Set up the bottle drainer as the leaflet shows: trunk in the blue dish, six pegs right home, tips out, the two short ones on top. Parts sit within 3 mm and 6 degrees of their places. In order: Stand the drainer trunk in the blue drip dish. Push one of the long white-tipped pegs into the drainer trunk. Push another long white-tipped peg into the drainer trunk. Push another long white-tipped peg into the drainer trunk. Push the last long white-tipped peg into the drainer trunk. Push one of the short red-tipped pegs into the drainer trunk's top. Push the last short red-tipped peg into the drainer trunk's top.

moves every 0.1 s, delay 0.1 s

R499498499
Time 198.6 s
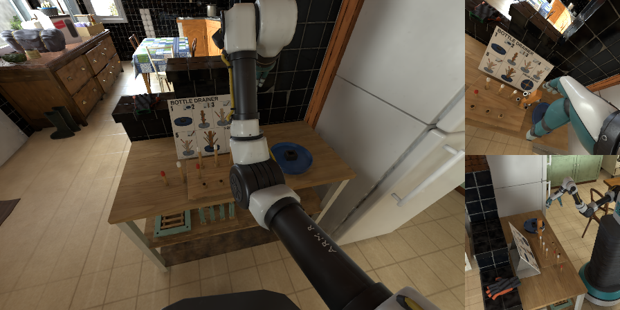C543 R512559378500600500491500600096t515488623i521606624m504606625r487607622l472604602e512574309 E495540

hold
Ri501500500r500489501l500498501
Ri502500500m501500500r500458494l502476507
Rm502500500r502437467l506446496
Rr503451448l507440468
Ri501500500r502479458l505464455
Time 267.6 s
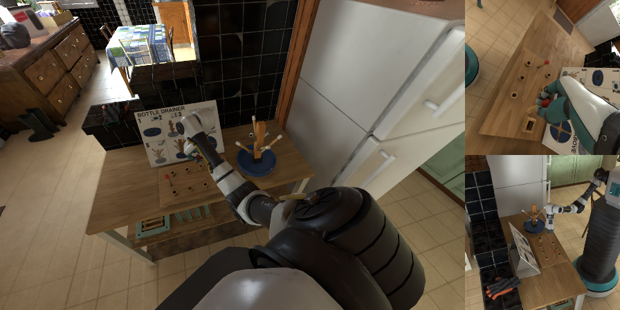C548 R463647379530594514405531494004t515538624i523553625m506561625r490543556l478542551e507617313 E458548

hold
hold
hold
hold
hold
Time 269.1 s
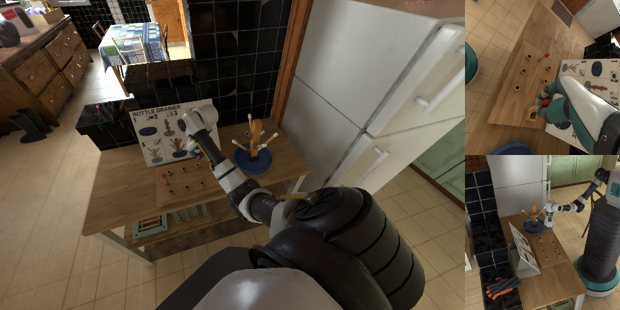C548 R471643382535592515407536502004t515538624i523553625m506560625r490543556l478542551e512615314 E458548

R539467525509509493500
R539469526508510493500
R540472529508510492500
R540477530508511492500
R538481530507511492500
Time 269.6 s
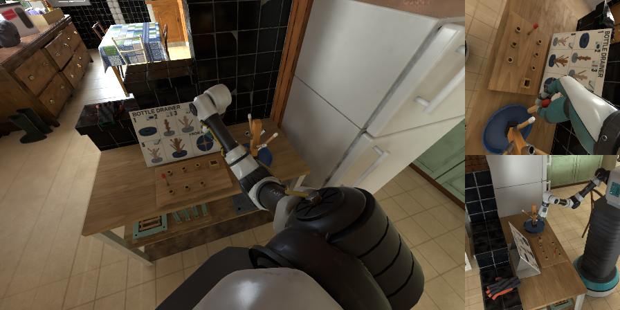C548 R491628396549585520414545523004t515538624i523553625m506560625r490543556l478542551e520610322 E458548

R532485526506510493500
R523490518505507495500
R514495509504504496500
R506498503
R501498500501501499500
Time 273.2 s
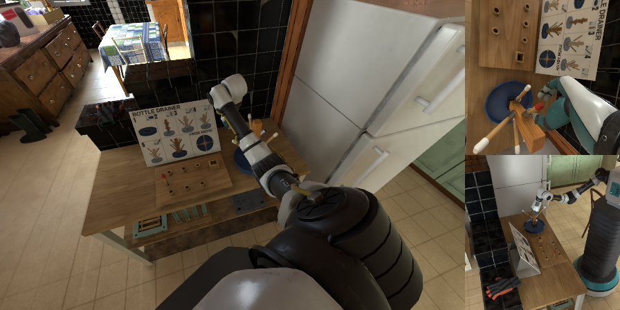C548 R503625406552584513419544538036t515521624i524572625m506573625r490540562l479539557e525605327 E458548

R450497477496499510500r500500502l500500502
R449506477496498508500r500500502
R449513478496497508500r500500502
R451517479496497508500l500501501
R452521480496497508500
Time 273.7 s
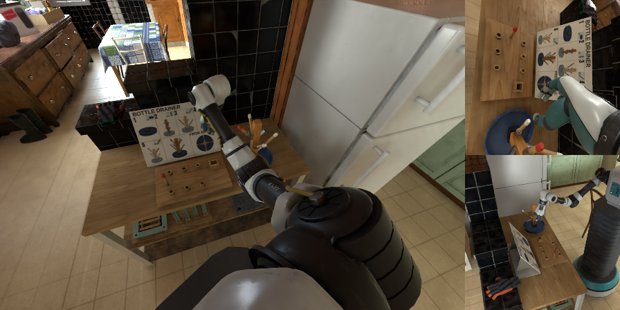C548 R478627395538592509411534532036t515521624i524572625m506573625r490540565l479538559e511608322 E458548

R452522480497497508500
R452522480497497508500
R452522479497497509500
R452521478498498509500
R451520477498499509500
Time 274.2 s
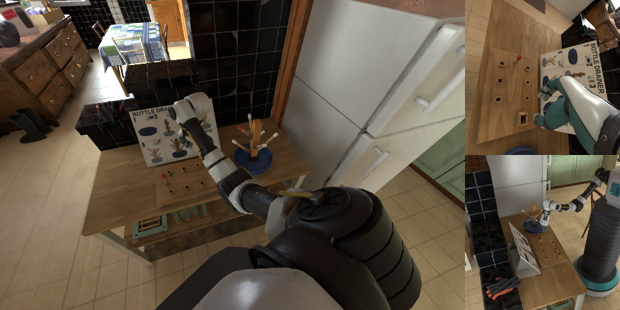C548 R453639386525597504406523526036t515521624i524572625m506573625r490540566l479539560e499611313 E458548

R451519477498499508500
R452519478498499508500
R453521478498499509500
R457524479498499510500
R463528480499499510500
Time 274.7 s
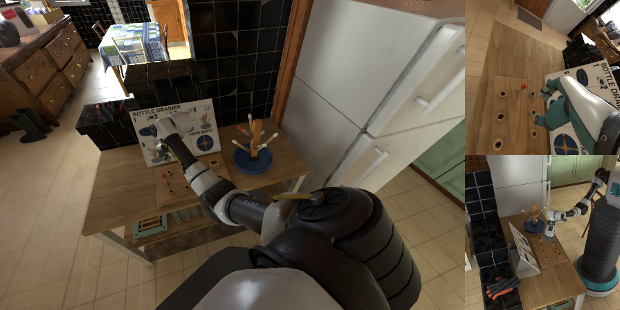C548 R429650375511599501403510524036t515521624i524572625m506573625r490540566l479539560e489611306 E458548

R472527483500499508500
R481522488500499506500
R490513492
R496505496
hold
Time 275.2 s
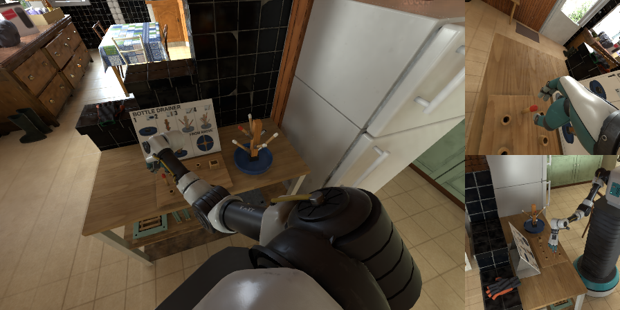C548 R418661369500600499402501522036t515521624i524572625m506573625r490540566l479539560e487612302 E458548

hold
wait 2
R501510499t500504500i500495500m500496500
R501522500
R501527500t500504500i500495500m500496500
R500523500501500501500t500504500i500495500m500496500
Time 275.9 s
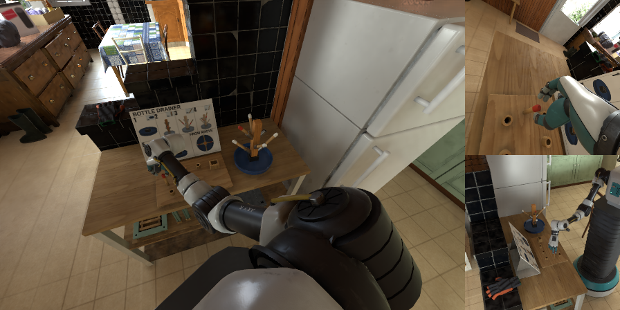C548 R418667370501600499402501522029t515525624i524568625m506569625r490540566l479539560e487611303 E458548

R500515499i500495500m500496500
R500508498t500503500i500495500m500496500
Rt500504500i500495500m500496500
Rt500504500i500495500m500496500
R500498499t500504500i500495500m500496500
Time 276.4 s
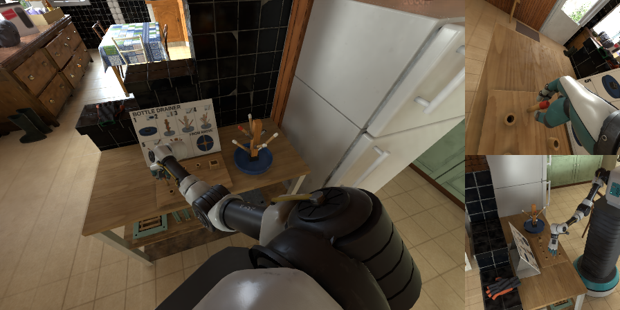C548 R418673370500600500402500522017t515530624i524560626m506563625r490540566l479539560e487611303 E458548

Rt500504500i500494500m500496500
Rt500504500i500494500m500496500
R500496499t500504500i500494499m500495500
R500486498t500501500i500498499m500499500
R503474500499501500500t500505498i499498499m500499499l500500499
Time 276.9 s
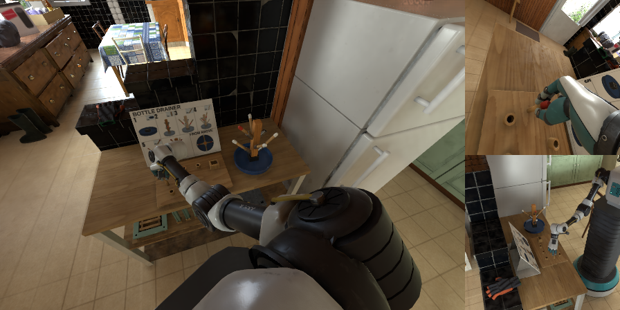C548 R418672370500600500402500522007t515533625i524552626m506558626r490540566l479539560e487611303 E458548

R513465508497505498500t501510497i499497499m500497498r500500497l500500497
R526463517495511496500t501512496i498496498m500495497l501500497
R536463523493515495500t501510497r500500497
R540466525492517494500t501510497i499495498m499494497r500500497l501501498
R542467527493518495500l500500498
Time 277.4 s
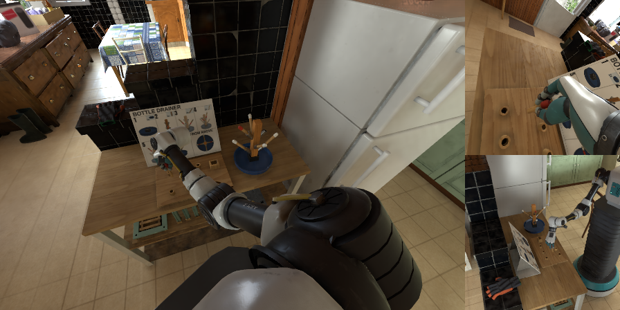C548 R429657377504600493407506536005t515536624i523553625m507558625r490540562l479539556e493612308 E458548

R543468526494519496500r500500497l500500498
R545469525494519497500r500500497l500500498
R545471524495518498500
R546472526496517500500i499497499m500493497r500501498l500501498
R546474527496516501500
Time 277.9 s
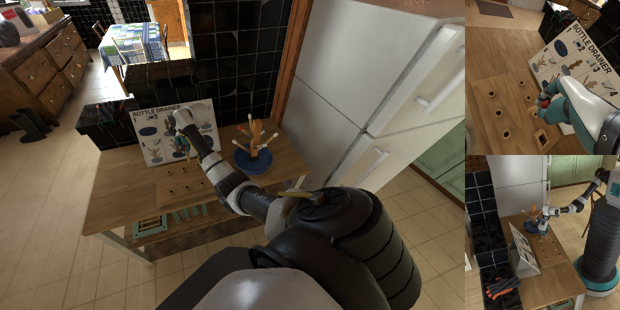C548 R451642390505598481424516563003t515536624i524551625m506558625r490540558l479540553e505610318 E458548

R547475529497515502500
R547477529498514504500r500501499l500501499
R547478529498511506500
R547479529499509508500
R548479530500508509500t500510497r499501499
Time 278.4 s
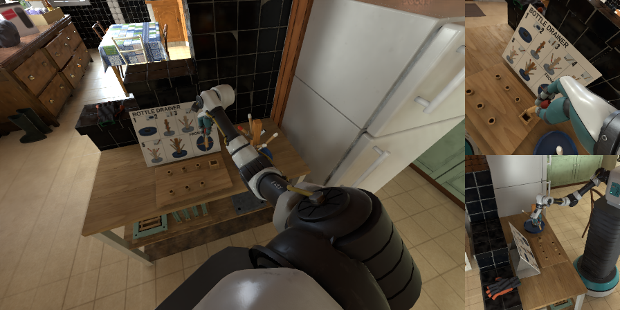C548 R473631404493597476439515578003t515536624i524551625m506558625r490541557l478542551e524603328 E458548

R548481529501507511500
R550481529502505512500
R551482527503504513500
R552482525504504514500
R554483523504505514500
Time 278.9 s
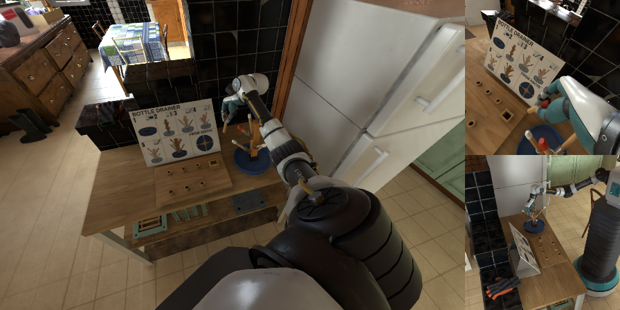C548 R497622419472594480445501584003t515536624i524551625m506558625r490542556l478542551e547593333 E458548

R556485520505505514500
R557487517505505514500
R558492511504505513500
R559496505503504511500
R558503495502503510500
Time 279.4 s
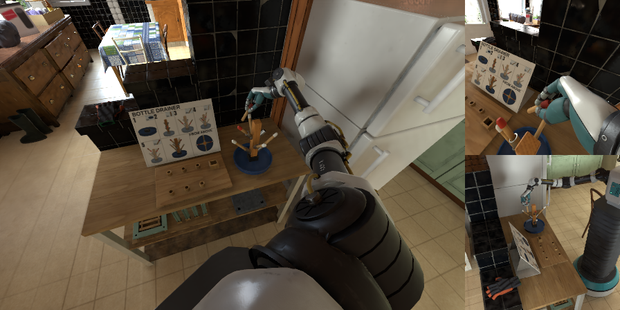C548 R524617429450586490454484587003t515536624i524551625m506558625r490542556l478542551e564581333 E458548

R554508486501501509500
R548513477499499509500
R540513473498497508500
R528510475498497506500
R516505481499498504500
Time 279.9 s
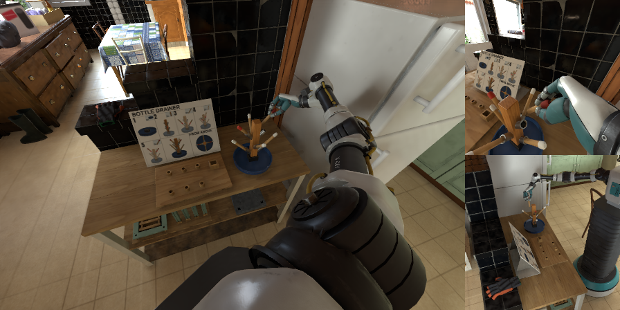C548 R548623422438577489457477587003t515536624i524551625m506558625r490542556l478542551e571576331 E458548

R506501488
R500499493
hold
Rt499509497i499498500r500501499
R498497496500499500500
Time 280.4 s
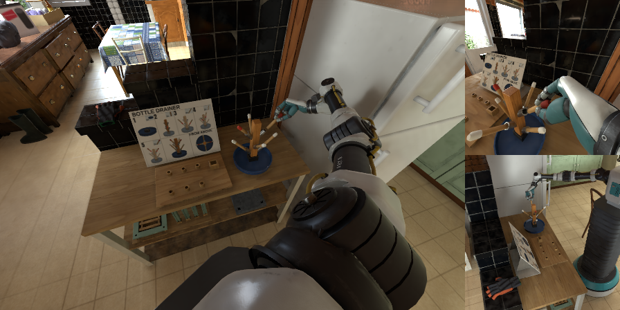C548 R551624419436576488456477587003t515536624i524551625m506558625r490542556l478542551e572575330 E458548

hold
hold
hold
R494499494501501500500
R490500490501501501500
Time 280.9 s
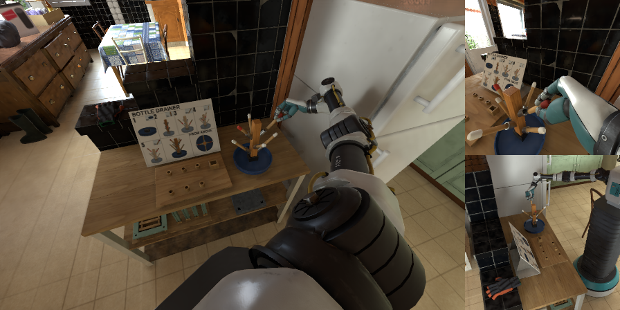C548 R551624419436576487455477586003t515536624i524551625m506558625r490543556l478542551e572575330 E458548

R491501489500501501500
hold
hold
hold
hold
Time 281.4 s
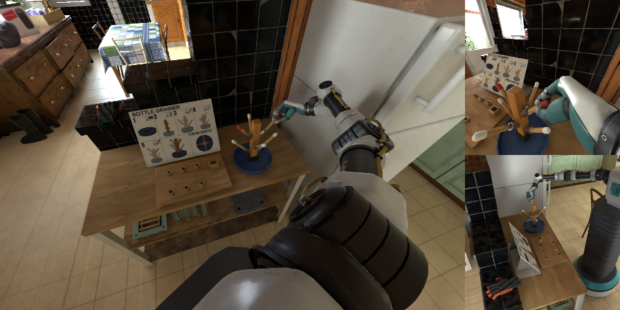C548 R549625417435575488457476587003t515536624i524551625m506558625r490543556l478542551e577575327 E458548

hold
R498497496
R497497495
hold
R498497496
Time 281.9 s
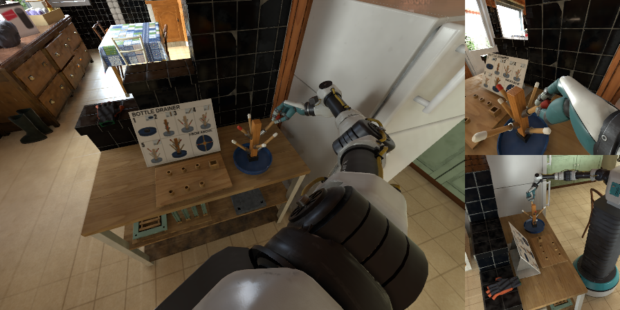C548 R548625417435575488457476587003t515536624i524551625m506558625r490543556l478542551e578575326 E458548

hold
hold
R499498498
R498500499
R495503498
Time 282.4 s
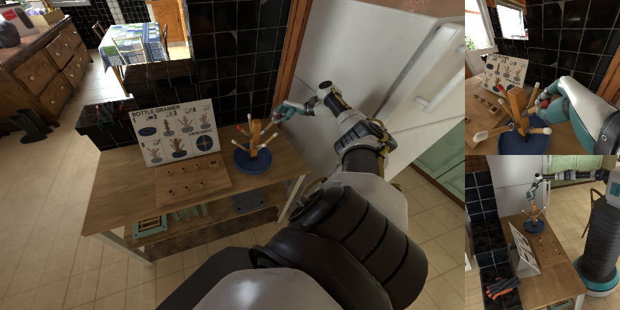C548 R548625417435575488457476587003t515536624i524551625m506558625r490543556l478542551e577575327 E458548

R492506496
R490509495
R489510495
R489510495
R490508495
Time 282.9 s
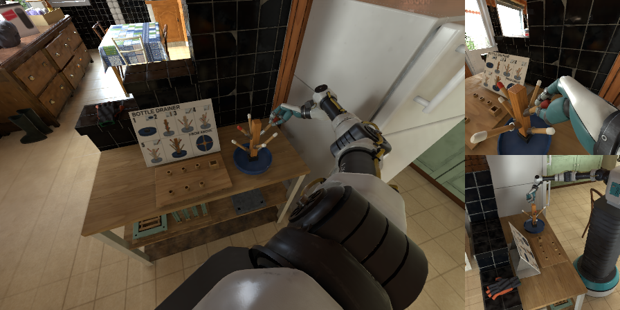C548 R544630417435575488457476587003t515536624i524551625m506558625r490543556l478542551e576579326 E458548

R493504496
hold
hold
R499498497t499507498i500499499m500494498
Rt500502499m500498499
Rt500499500i500501500m500501500
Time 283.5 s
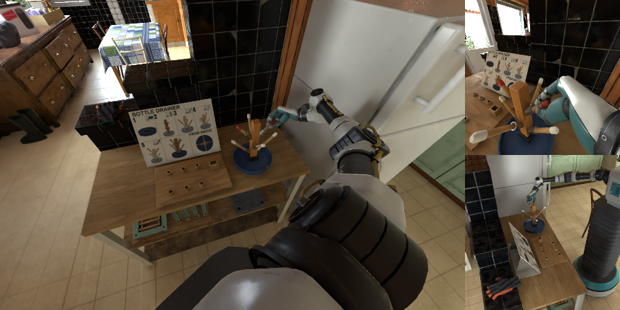C548 R543632416435575488457476587004t515536624i524551625m506558625r490543556l478542551e576579326 E458548

R499497498t500497500i500503501m500503500
R502496499t500495500i500506500m500505500
R507494501t500484500i501520500m500516500r500499504l501498502
R514491504501500496500t500488500i500518500m500512500r500499503l501497503
R519488506502500492500i500513500m500506500r500498506l500498505
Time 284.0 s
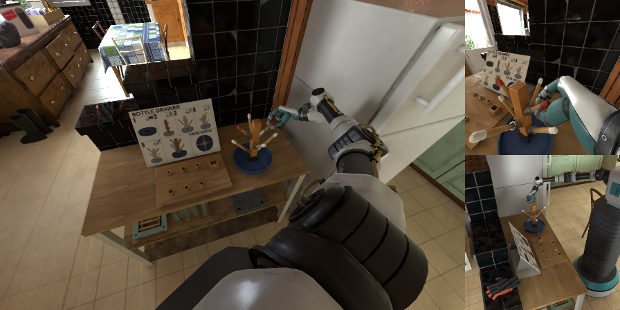C548 R545631417435575488457476587027t515525624i524564625m506570625r490542558l479540552e574579328 E458548

R520487509502499487500r500499504
R518488510500499484500l500500503
R515488509500500484500r500500502
R513488507502501486500r500500502l501500502
R515489503504501490500r500500502
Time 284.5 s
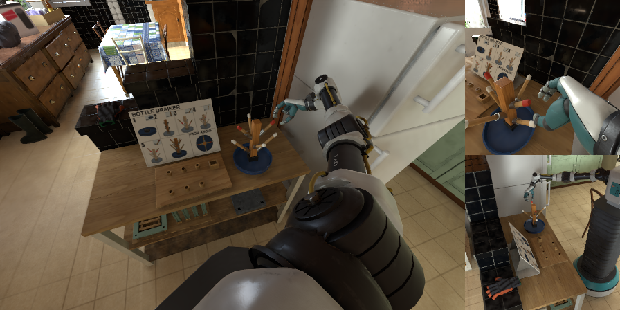C548 R556627423454588489451485586037t515521624i524572625m506572625r490540563l478539557e569575333 E458548

R517490499504500495500r500500502l500500502
R512493496r500500502
R502496496501500500500
hold
hold
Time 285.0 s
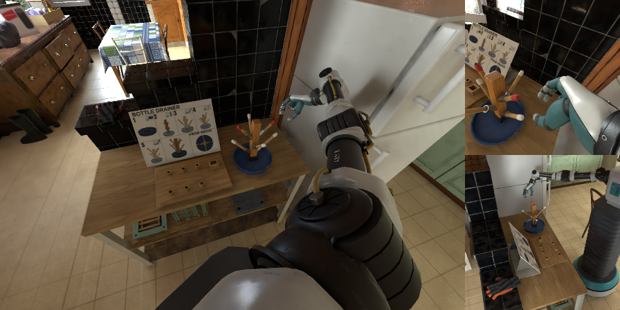C548 R562624425459591493451485586037t515521624i524572625m506572625r490541566l478539560e567572334 E458548

hold
hold
hold
R498498495
hold
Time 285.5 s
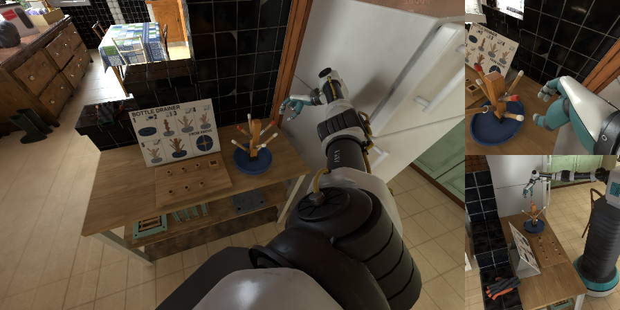C548 R562624425459591493451485586037t515521624i524572625m506572625r490541566l478539560e567572334 E458548

hold
hold
hold
hold
hold
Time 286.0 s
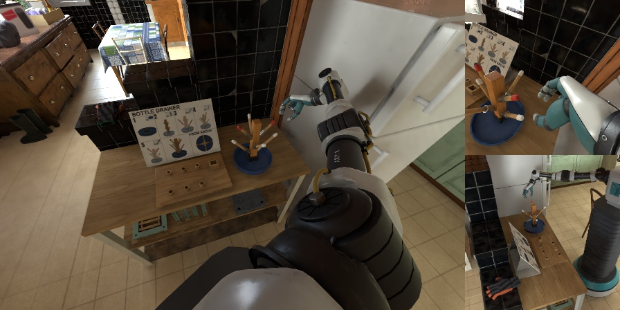C548 R562624425459591493451485586037t515521624i524572625m506572625r490541566l478539560e568572334 E458548

done
